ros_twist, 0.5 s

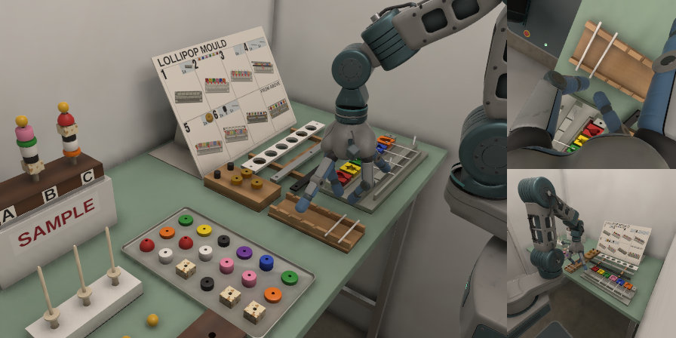R 444 34 925, -11 1 -99, 96 -25 -11, 16, tips 0 -17 157, 124 0 138, 0 17 158, -124 0 138. Base. Camera 143 758 1434, 51 -68 -52, -79 -62 4

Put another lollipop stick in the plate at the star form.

twist: {linear: {x: -0.011, y: 0.067, z: -0.003}, angular: {x: 0.02, y: 0.03, z: 0.43}}
gripper: {position: 0.016}
thumb: {thumb_x: 0.000, thumb_y: 0.000, thumb_z: 0.000}
index: {index_x: 0.000, index_y: 0.000, index_z: 0.000}
middle: {middle_x: 0.000, middle_y: 0.000, middle_z: 0.000}
ring: {ring_x: 0.000, ring_y: 0.000, ring_z: 0.000}
cmd_vel: {linear: {x: 0.000, y: 0.000}, angular: {z: 0.000}}
